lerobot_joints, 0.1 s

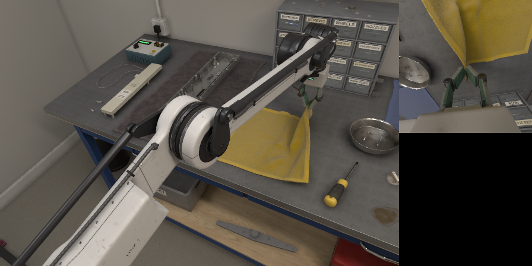R joints 11 72 96 0 85 -7, 967 -184 1006, 8 -2 -100, 7 100 -1, 3. Torso joints 385. Camera 136 -323 1671, 58 43 -69, 50 -86 -11
{"j1.pos": 11.1, "j2.pos": 71.9, "j3.pos": 96.3, "j4.pos": 0.0, "j5.pos": 85.5, "j6.pos": -7.3, "grip.pos": 3, "t1.pos": 385.3}

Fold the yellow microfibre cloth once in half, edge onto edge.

{"j1.pos": 7.2, "j2.pos": 70.4, "j3.pos": 95.3, "j4.pos": 0.0, "j5.pos": 86.5, "j6.pos": -3.9, "grip.pos": 0, "t1.pos": 385.3}
